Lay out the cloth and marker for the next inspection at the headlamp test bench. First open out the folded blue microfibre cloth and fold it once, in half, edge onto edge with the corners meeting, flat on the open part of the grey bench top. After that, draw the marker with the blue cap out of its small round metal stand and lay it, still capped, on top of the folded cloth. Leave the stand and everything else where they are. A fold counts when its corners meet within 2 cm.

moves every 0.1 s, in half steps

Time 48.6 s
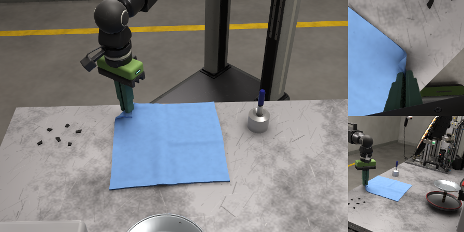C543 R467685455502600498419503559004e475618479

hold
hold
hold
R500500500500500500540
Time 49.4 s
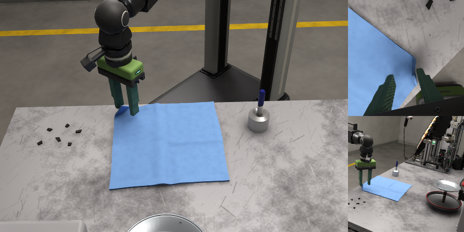C543 R467685455502600499419502559044e475618479

hold
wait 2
R500496500
R500482500e499482502
R500466500e499466502
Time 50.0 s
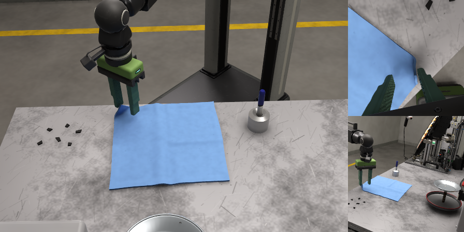C543 R467684455502600499419502559044e475617479

R500456500e499456502
R500458500e499460502
hold
hold
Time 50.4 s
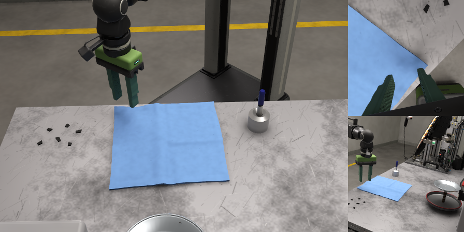C543 R467678455502600499419502559044e475611479

hold
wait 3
R502500501500510500484
R502500501500518500500
R504500502500528500500
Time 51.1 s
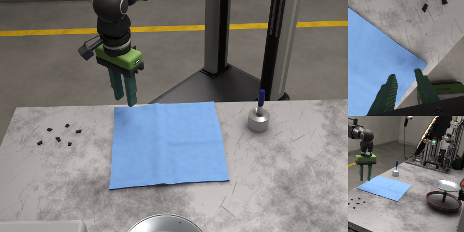C543 R467678455502600498422502562028e476611479

R504500505500536500500
R506500506502540501500
R506500506502542501500
R506500506502542501500
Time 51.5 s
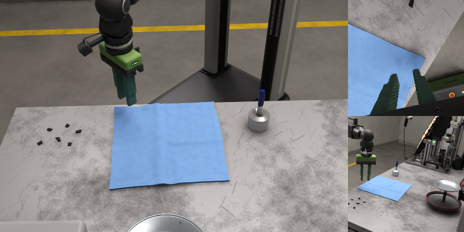C543 R468678455501600499437502577028e477611479

R506500506502544501500
R506500506502544501500
R507500504500544500500
R507500504500542500500
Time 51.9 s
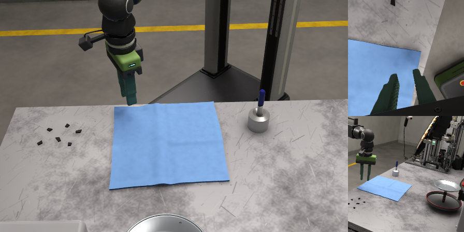C543 R469678456500600499458501591028e478611480

R507500504500542500500
R506500506502544501500
R506500506502542501500
R504500505502536501500
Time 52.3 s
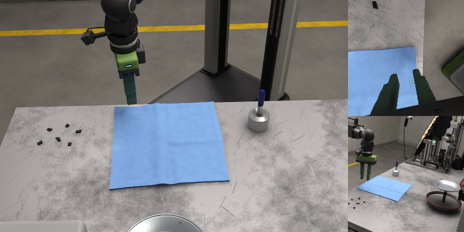C543 R470678457500600500481500598028e479611480

R505500503500528500500
R504500502500518500500
hold
hold
